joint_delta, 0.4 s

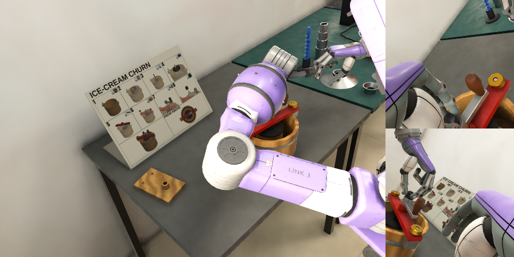R joints 65 73 0 132 -82 54 -172, 460 -171 991, 27 45 -85, 66 56 50, 32, tips 14 23 125, 24 70 125, 6 70 126, -10 40 66. L joints 149 41 -85 115 86 -71 43, 509 36 985, 4 -1 -100, -82 57 -4, 10, tips 14 -33 123, 23 -56 124, 5 -60 124, -10 -43 56. Torso joints 250. Base. Camera -19 679 1557, 66 -44 -61, -64 -76 -14

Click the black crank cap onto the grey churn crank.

R499500500500500500500501t500499500i500500500r500500500 L503498503496505496497490t502482494i499507498m500510496r500500500 B500500500
